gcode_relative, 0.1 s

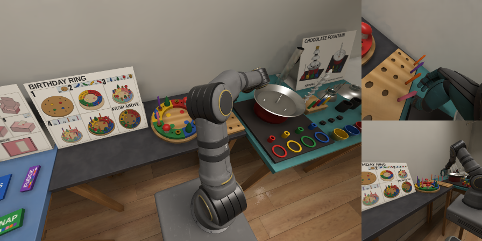R 457 -298 109, -1 0 -100, 97 -26 -1, 26, tips 13 20 104, 18 59 105, 3 59 105. Base. Camera 12 133 617, 60 -20 -78, -32 -95 0

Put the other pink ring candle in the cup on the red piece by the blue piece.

G91 G1 X0.5 Y-0.4 Z-6.7 A0.0 B0.0 C0.0 S25.9
